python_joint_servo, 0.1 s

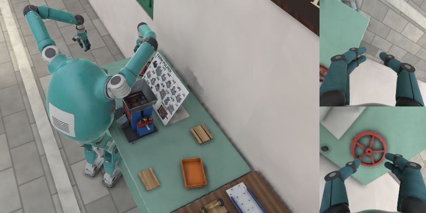R joints 114 30 -108 60 121 -72 -64, 577 -59 157, -1 0 -100, -32 95 0, 56, tips 0 -37 145, 12 36 147, -12 36 147. L joints 125 87 -125 115 -75 64 121, 408 338 172, 0 0 -100, 17 99 0, 30, tips 0 24 145, 12 -22 146, -12 -23 146. Torso joints 468. Base. Camera -835 -915 1581, 57 28 -77, 48 -88 4
right.servo_j([1.992, 0.530, -1.888, 1.049, 2.109, -1.250, -1.121])
right.gripper.move(0.056)
right.move_thumb(0.000, -0.037, 0.145)
right.move_index(0.012, 0.036, 0.147)
right.move_middle(-0.012, 0.036, 0.147)
left.servo_j([2.186, 1.524, -2.178, 2.012, -1.305, 1.117, 2.121])
left.gripper.move(0.030)
left.move_thumb(0.000, 0.024, 0.145)
left.move_index(0.012, -0.022, 0.146)
left.move_middle(-0.012, -0.023, 0.146)
torso.move(0.468)
base.move(0.000, 0.000, 0.000)

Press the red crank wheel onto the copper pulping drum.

right.servo_j([1.918, 0.484, -1.900, 0.940, 2.096, -1.220, -1.143])
left.servo_j([2.182, 1.522, -2.178, 2.011, -1.305, 1.115, 2.120])
torso.move(0.469)
